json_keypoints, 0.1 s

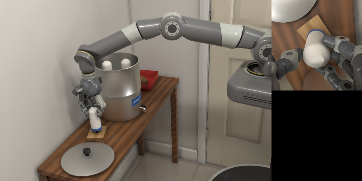R 728 346 798, -1 0 -100, 98 -19 -1, 44, tips 0 -35 176, 30 18 178, 0 32 178, -30 6 176. Base. Camera -245 1401 1640, 50 -73 -47, -84 -53 -7
{"arm": {"points": [728.6, 345.3, 917.9, 696.4, 351.6, 798.1, 759.4, 339.7, 797.7], "thumb": [0.0, -35.1, 175.6], "index": [30.3, 18.5, 178.2], "middle": [0.0, 32.2, 178.1], "ring": [-30.3, 5.8, 176.4]}, "base": [0.0, 0.0, 0.000]}

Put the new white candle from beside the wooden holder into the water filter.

{"arm": {"points": [728.4, 344.0, 954.0, 703.5, 348.7, 834.1, 751.9, 340.0, 833.8], "thumb": [0.0, -22.2, 172.6], "index": [30.3, 10.4, 175.6], "middle": [0.0, 23.6, 176.1], "ring": [-30.3, 4.5, 176.3]}, "base": [-0.1, 0.0, 0.000]}
